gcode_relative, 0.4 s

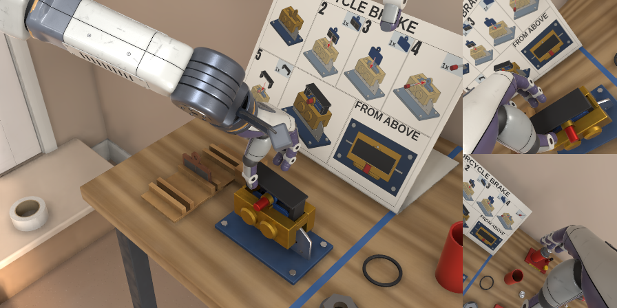R 622 -66 1319, 0 0 -100, 100 0 0, 96, tips 15 -12 123, 21 106 124, 4 106 125, -13 107 122, -28 104 102. L 612 110 997, 0 6 -100, -100 6 1, 47, tips 15 -16 125, 24 -77 126, 6 -78 125, -10 -40 66, -21 -39 59. Camera 131 -275 1554, 55 52 -65, 68 -74 -2

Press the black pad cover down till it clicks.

T2 G91 G1 X0.1 Y-0.1 Z-6.6 A0.3 B-0.1 C-0.3 S47.0
T2 M100 (index) 0.0 -0.9 0.0
